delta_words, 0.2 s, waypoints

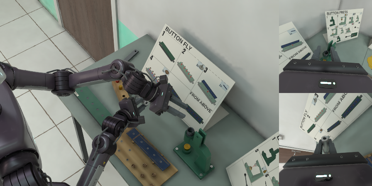R 21 1220 858, 55 33 77, 30 78 -55, 19. L 160 1107 739, 83 51 -21, -25 0 -97, 33. Base. Camera 1388, 0 80 59, 100 0 0

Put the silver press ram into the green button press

R right 6 up 13 away 3 tipaway 11 cw 12 tipleft 12 close 19 L near 1 B500500500
